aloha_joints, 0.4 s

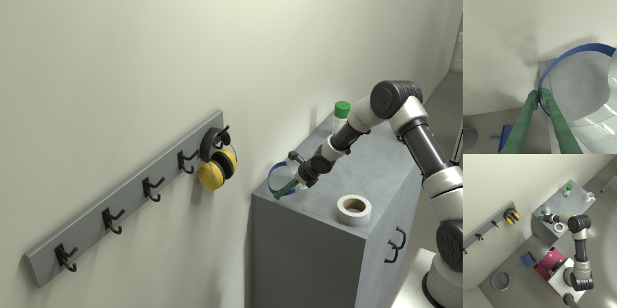R joints 38 55 19 100 -39 -7 6, 676 -222 53, 59 2 -80, 4 -100 0, 4. Torso joints 330. Camera 4 1007 1212, 47 -67 -58, -83 -56 -3
[0.671, 0.964, 0.327, 1.740, -0.676, -0.124, 0.097, 0.04, 0.330]

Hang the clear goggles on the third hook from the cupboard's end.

[0.577, 0.729, 0.258, 1.937, -0.542, -0.235, 0.161, 0.00, 0.330]
